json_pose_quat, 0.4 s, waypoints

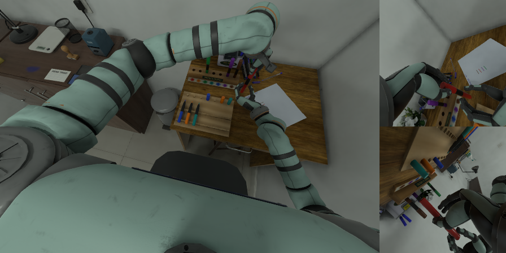R 504 -126 133, 100 -1 0, 1 100 -2, 20, tips 13 23 104, 18 56 105, 3 56 105. L 518 -126 209, 1 0 -100, -80 59 -1, 10, tips 12 -28 104, 20 -51 105, 5 -51 105. Base. Camera 126 13 577, 33 11 -94, 22 -97 -3
{"right": {"position": [0.504, -0.126, 0.133], "rotation": [0.708, -0.001, 0.706, -0.011], "gripper": 0.020, "thumb": [0.013, 0.023, 0.104], "index": [0.018, 0.056, 0.105], "middle": [0.003, 0.056, 0.105]}, "left": {"position": [0.518, -0.126, 0.209], "rotation": [0.003, -0.450, 0.893, -0.004], "gripper": 0.010, "thumb": [0.012, -0.028, 0.104], "index": [0.020, -0.051, 0.105], "middle": [0.005, -0.051, 0.105]}, "base": [0.000, 0.000, 0.000]}

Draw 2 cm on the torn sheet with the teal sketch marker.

{"right": {"position": [0.467, -0.094, 0.123], "rotation": [0.612, 0.002, 0.791, 0.002], "gripper": 0.023, "thumb": [0.013, 0.022, 0.104], "index": [0.018, 0.057, 0.105], "middle": [0.003, 0.057, 0.105]}, "left": {"position": [0.532, -0.073, 0.207], "rotation": [0.005, -0.450, 0.893, -0.011], "gripper": 0.000, "thumb": [0.013, -0.033, 0.103], "index": [0.020, -0.048, 0.104], "middle": [0.005, -0.049, 0.104]}}
